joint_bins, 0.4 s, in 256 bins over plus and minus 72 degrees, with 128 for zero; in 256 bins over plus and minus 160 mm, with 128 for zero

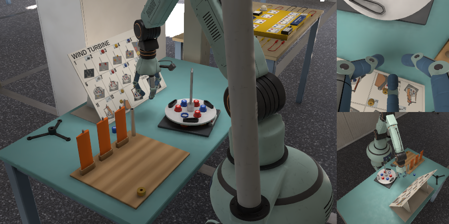R joints 24 23 105 6 43 -107, 420 -190 109, 0 0 -100, 19 98 0, 31, tips 0 -24 147, 20 12 147, -20 12 146. Torso joints 230. Base. Camera -242 794 713, 44 -75 -50, -86 -50 0

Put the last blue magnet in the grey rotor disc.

126 128 128 126 127 149 61 128 128 128 128 128 128 128 128 128 128 128 128 128
